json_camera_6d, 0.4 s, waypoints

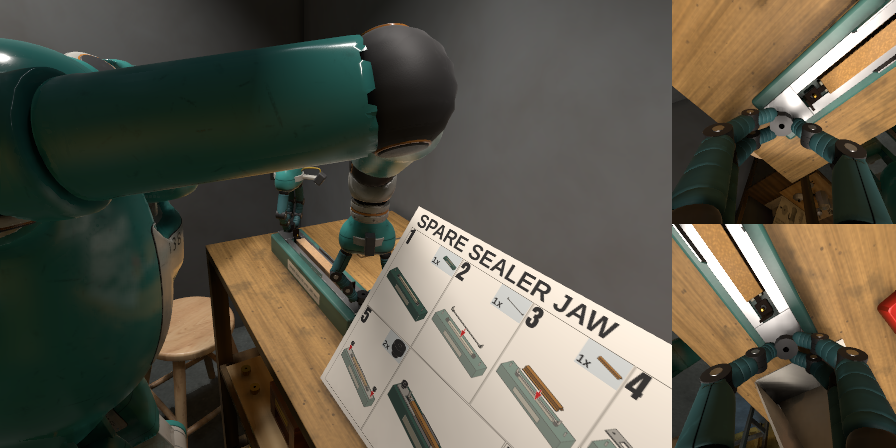R 45 122 710, -5 91 42, 100 3 4, 13, tips 0 -15 144, 12 17 146, -12 13 145. L -109 -3 956, -5 90 42, -25 40 -88, 13, tips 0 15 144, 12 -15 146, -12 -15 146. Base. Camera 486, 5 -91 -42
{"right": {"position": [0.045, 0.122, 0.710], "rotation": [-0.025, -0.416, 0.909, 0.999, 0.033, 0.042], "gripper": 0.013, "thumb": [0.000, -0.015, 0.144], "index": [0.012, 0.017, 0.146], "middle": [-0.012, 0.013, 0.145]}, "left": {"position": [-0.109, -0.003, 0.956], "rotation": [0.966, 0.150, -0.209, -0.252, 0.399, -0.882], "gripper": 0.013, "thumb": [0.000, 0.015, 0.144], "index": [0.012, -0.015, 0.146], "middle": [-0.012, -0.015, 0.146]}, "base": [0.000, 0.000, 0.000]}

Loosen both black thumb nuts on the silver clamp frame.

{"right": {"position": [0.045, 0.120, 0.710], "rotation": [-0.818, -0.275, 0.505, 0.573, -0.318, 0.756], "gripper": 0.000, "thumb": [0.000, 0.015, 0.125], "index": [0.012, -0.010, 0.133], "middle": [-0.012, -0.011, 0.132]}, "left": {"position": [-0.106, -0.004, 0.958], "rotation": [0.749, -0.244, 0.616, 0.660, 0.348, -0.666], "gripper": 0.000, "thumb": [0.000, -0.019, 0.123], "index": [0.012, 0.012, 0.132], "middle": [-0.012, 0.011, 0.133]}, "base": [0.000, 0.000, 0.000]}
